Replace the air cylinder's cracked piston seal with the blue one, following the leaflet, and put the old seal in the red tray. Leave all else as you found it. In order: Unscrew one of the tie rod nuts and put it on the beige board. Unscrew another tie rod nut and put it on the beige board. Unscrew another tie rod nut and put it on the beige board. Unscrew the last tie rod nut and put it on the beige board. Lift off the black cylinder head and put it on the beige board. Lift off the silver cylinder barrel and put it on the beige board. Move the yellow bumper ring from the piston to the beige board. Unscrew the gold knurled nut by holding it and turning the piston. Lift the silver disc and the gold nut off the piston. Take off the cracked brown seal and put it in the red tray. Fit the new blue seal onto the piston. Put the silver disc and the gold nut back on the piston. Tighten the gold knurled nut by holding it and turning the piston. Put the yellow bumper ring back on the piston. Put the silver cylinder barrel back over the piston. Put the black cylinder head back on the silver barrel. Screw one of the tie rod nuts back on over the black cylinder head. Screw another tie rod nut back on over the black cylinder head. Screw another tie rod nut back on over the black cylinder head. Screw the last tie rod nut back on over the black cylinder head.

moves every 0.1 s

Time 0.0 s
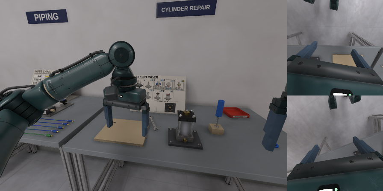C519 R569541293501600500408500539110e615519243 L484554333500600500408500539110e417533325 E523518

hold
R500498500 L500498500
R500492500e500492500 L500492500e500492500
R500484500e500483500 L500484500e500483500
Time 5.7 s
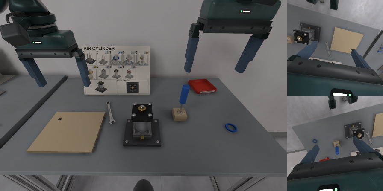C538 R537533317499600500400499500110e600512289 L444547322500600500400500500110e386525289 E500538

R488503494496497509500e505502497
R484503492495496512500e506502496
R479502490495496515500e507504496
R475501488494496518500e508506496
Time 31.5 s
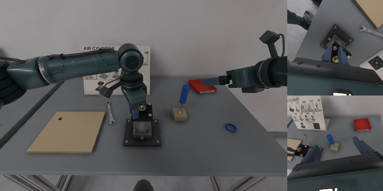C538 R561555344473558577594500533110e629537251 L488586331500600500470500595020e417536309 E500538

L500500500500563501500e500501500
L500500501500563500500
L500500500500563500500
L500501500500562500500e500501500
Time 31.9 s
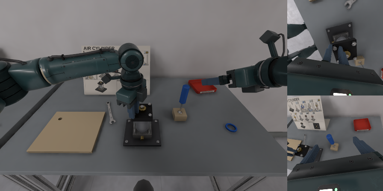C538 R561555344473558577594500533110e629537251 L488586332500600500556500583020e417537309 E500538

L500501499500562500500
L500500500500562500500
L500500500500563500500
L500500500500563500500e500501500
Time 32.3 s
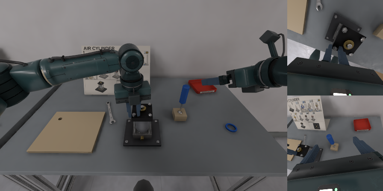C538 R561555344473558577594500533110e629537251 L488586332500600500600500508020e417538309 E500538

L500500500500563500500
L500500500500561500500
L500500500500552500500e500501500
L500500499500540500500
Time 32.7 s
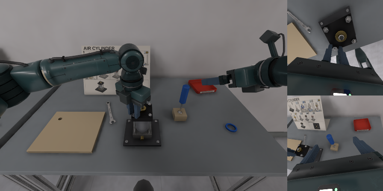C538 R561555344473558577594500533110e629537251 L488586332499600500575501434020e417539309 E500538

L500500499500525500500
L500500500500512500480
L500500500500504500500
hold
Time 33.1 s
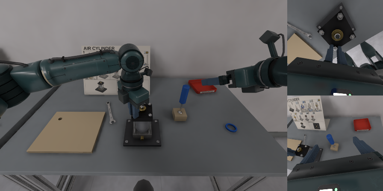C538 R561555344473558577594500533110e629537251 L488586331499600500563501422012e417539309 E500538

hold
hold
hold
L501500500500475499500
L501500500500450499500e500498500
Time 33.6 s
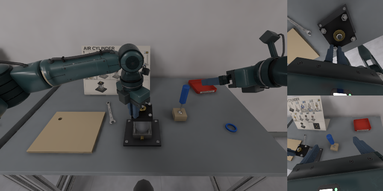C538 R561555344473558577594500533110e630537251 L488586331500600500579500438012e417539309 E500538

L501500500500438500500
L501500500500437500500
L500500500500437499500e498497499
L500500501500437499500
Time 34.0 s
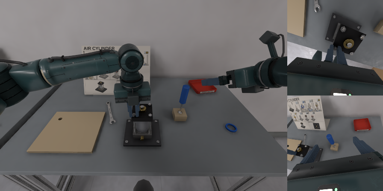C538 R561555344473558577594500533110e630537251 L488586332500600500597500523012e417537309 E500538

L500500501500437500500
L500500501500438500500
L500500501500437500500e500497500
L500500501500437500500
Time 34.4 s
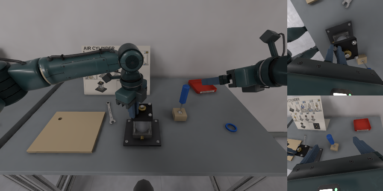C538 R561555344473558577594500533110e629538251 L488586332500600500543500590012e417537309 E500538

L500500501500437500500
L500500500500437500500e501496500
L500500500500437500500
L500499500500437500500
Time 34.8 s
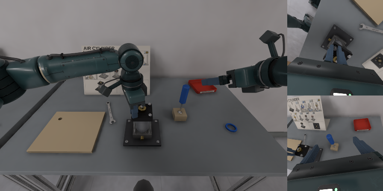C538 R561555344473558577594500533110e629537251 L488586331500600500456500590012e417536309 E500538

L500499500500438500500
L501499500500437500500e501496500
L500499500500437500500
L500499500500437500500
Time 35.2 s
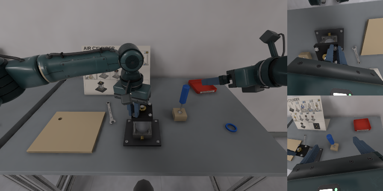C538 R561555344473558577594500533110e630537251 L488586331500600500402500521012e417535308 E500538

L500499500500438500500e501495500
L500499500500438500500
L500499500500438500500
L500500500500439500500
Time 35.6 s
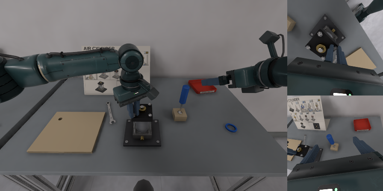C538 R561556344473558577594500533110e629537251 L488586331500600500422500437012e417534308 E500538

L500500500500447500500e499495499
L500500500500459500500
L500499500500475500500
L500499500500488500514
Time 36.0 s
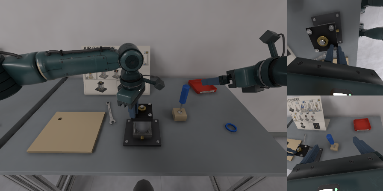C538 R561555344473558577594500533110e629537251 L488586331500600500463500407012e417532308 E500538

L500499500500496500508
hold
hold
L500500500500504500500
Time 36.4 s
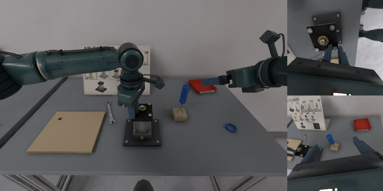C538 R561555344473558577594500533110e629537251 L488585331500600500464500407020e417532308 E500538

L500501500500525500500
L500501500500548500500
L500500500500560500500e499503500
L500500500500563500500
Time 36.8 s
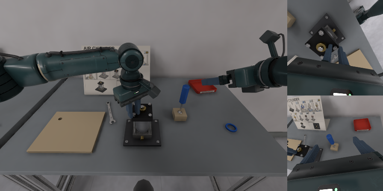C538 R561555344473558577594500533110e629537251 L488585331500600500414500449020e417533308 E500538

L500500500500562500500
L500500500500562500500e499503500
L500500500500562500500
L500500500500563500500
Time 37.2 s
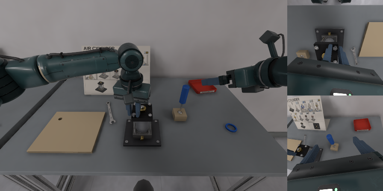C538 R561555344473558577594500533110e629537251 L488586331500600500406500535020e417535308 E500538

L500500500500564500500e500501500
L500500500500563500500
L500500500500562500500
L500500500500563500500
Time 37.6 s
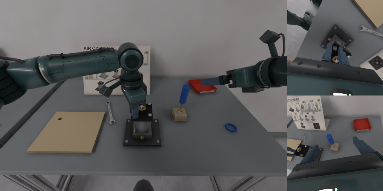C538 R561555344473558577594500533110e629537251 L488585331500600500469501595020e417536309 E500538

L500500500500562500500e500500500
L500500500500563500500
L500500500501563500500
L500501500500563500500
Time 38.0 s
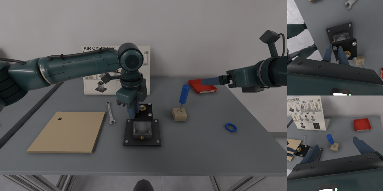C538 R561555344473558577594500533110e629537251 L488585331500600500556500583020e417537309 E500538

L500500500500563500500e500500500
L500500500500562500500
L500499500501563500500
L500500500500563500500
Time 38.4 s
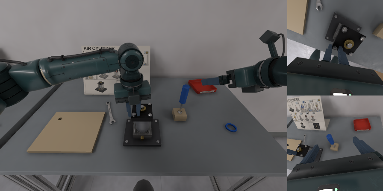C538 R561555344473558577594500533110e629537251 L488585332500600500600500508020e417538309 E500538

L500500500500562500500e500500500
L500501500500561500500
L500500500500553500500
L500501500500540500500
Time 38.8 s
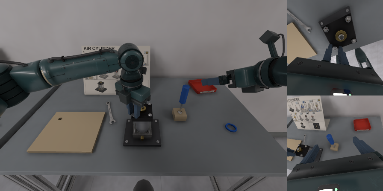C538 R561555344473558577594500533110e629537251 L488586332500600500575500434020e417538309 E500538

L500500501500525500500
L500500500500512500480
hold
hold
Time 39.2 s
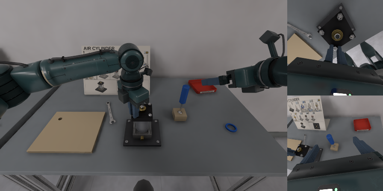C538 R561555344473558577594500533110e629537251 L488586332500600500563500422012e417539309 E500538

hold
L500500500500500500500
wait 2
L500500500500477500500e500497500
L500500500500453500500
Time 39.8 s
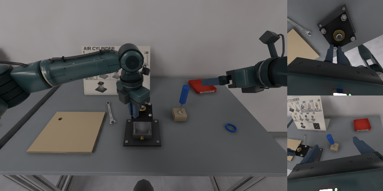C538 R561556344473558577594500533110e629538251 L488586332500600500578500437012e417539309 E500538

L500500500500442500500
L499500499500441500500e498497499
L500500499500441500500
L500500499500441500500
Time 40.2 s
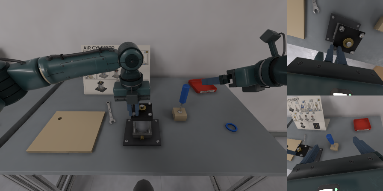C538 R561555344473558577594500533110e629537251 L488585332500600500599500516012e417537309 E500538

L500500499500441500500
L500500499500441500500e500497500
L500500499500442500500
L500500499500441500500
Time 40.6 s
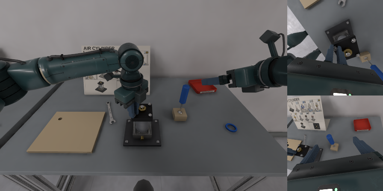C538 R561555344473558577594500533110e629537251 L488585331500600500553500585012e417537309 E500538

L500500500500441500500e501496500
L500500500500442499500
L501500500500442499500
L501500500500442500500
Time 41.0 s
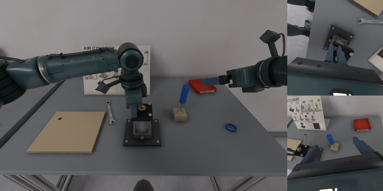C538 R561555344473558577594500533110e630537251 L488585331500600500473500596012e417536309 E500538

L500500501500441500500e501496500
L500500501500441499500
L500500501500441499500
L500500500500442500500
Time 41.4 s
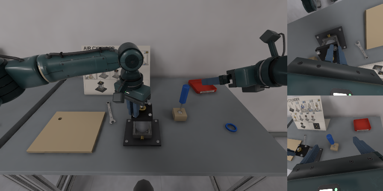C538 R561555344473558577594500533110e629537251 L488585331500600500410500544012e417535309 E500538

L500500500500441500500e501495500
L500500500500441500500
L500500500500442500500
L499498501500444500500
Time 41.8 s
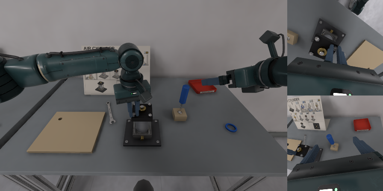C538 R561555344473558577594500533110e629537251 L488585331500600500407500463012e417534308 E500538

L498490501500458500500
L495482500500476500500
L483482499500498500500e486490494
L470489497500517500500e473494489
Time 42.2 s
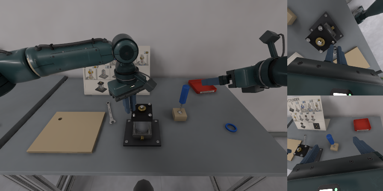C538 R561555344473558577594500533110e629537251 L484579331500600500419500442012e414531307 E500538

L461502495500532500500e466503486
L457514495500541500500e462511483
L458525496500545500500
L460531498500546501500
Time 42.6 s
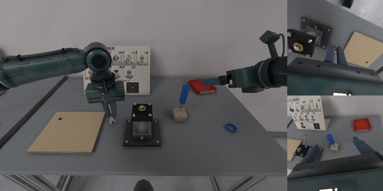C538 R561555344473558577594500534110e629537251 L466586329501600500400501497012e399535300 E500538

L461535500500546501500
L461536501500546501500
L462536501500546500500e474514478
L463534501500546500500e479511480
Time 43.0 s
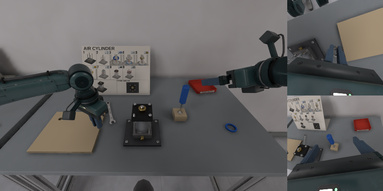C538 R561556344473558577594500534110e630538251 L450601330501600500419500558012e387542292 E500538

L467533501500541500500e481509481
L472533501500534500500
L482530501500522500500
L491526501500511501500
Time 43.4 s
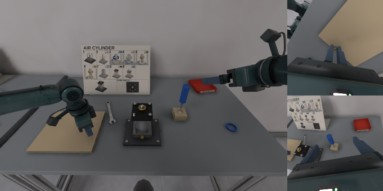C538 R561555344473558577594500533110e630537251 L440613330501600499449501586012e381546286 E500538

L498519501500504501500
L500513502
L500508501
L500504500501500500515
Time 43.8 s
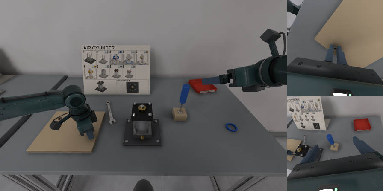C538 R561555344473558577594500533110e629537251 L440618331500600500451500587013e382548286 E500538

L500501500501500500509
hold
hold
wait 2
L501489500500502500500
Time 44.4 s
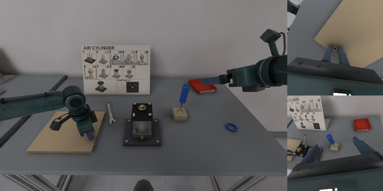C538 R561555344473558577594500533110e629537251 L440618331500600500451500587021e382549286 E500538

L504478501500507500500
L513469504500521500500
L522466507499535500500
L526465509499544500500e517485518
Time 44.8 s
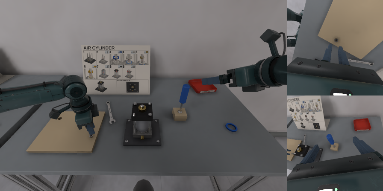C538 R561555344473558577594500533110e629537251 L445607332500600500477500597021e384545289 E500538

L527467509500547500500e518484518
L528468508500547500500e519485517
L529468508500547500500e521486517
L529468508500548500500e523487517
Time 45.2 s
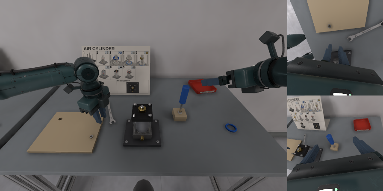C538 R561556344473558577594500533110e629537251 L456594336500600500543500590021e393539296 E500538

L529470507500548500500e524488516
L530473508500547500500e525488515
L533476511500548500500e530489516
L535481511500548500500e533491516
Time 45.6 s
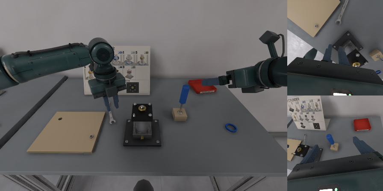C538 R561555344473558577594500533110e629537251 L469582339500600500591500542021e404534303 E500538

L536485511500547500500e533493514
L537490510500547499500e535495513
L539494510500547499500
L542497508501548500500
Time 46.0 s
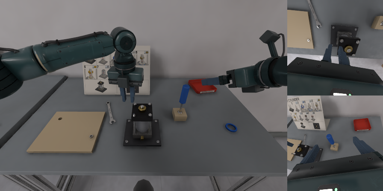C538 R561555344473558577594500533110e629537251 L485578344500600499597500476021e419532309 E500538

L542499506501547500500
L539503505501544500500
L533508506500537499500
L522515504500525499500e520504502
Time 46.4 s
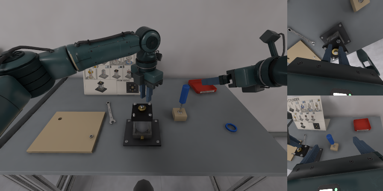C538 R561555344473558577594500533110e629537251 L501579346500600500565500424021e435533312 E500538

L510519502500512500500e509505501
L502517501501504500500
L501514501
L500508501
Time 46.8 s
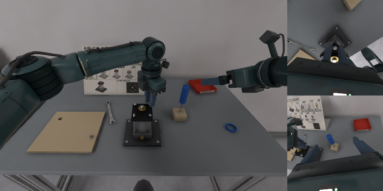C538 R561555344473558577594500533110e629537251 L504586346500600500556500417021e437536312 E500538

L499504501500499500479
L499501500
L499500500500500500500
hold
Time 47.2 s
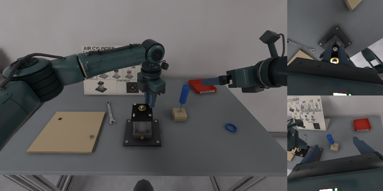C538 R561555344473558577594500533110e629537251 L504587347500600500556500417021e437536312 E500538

hold
hold
hold
hold
hold
